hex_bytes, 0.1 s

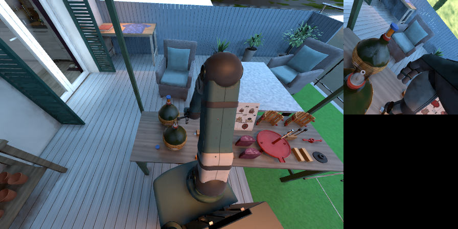R 106 716 526, 0 100 0, -2 0 100, 54, tips 15 12 124, 21 81 125, 4 81 125. Base. Head -17 52. Camera 1804, 0 78 62, 100 0 0

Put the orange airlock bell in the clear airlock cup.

75C7BE8738028038616F3800800800800800800800800800800800800800800
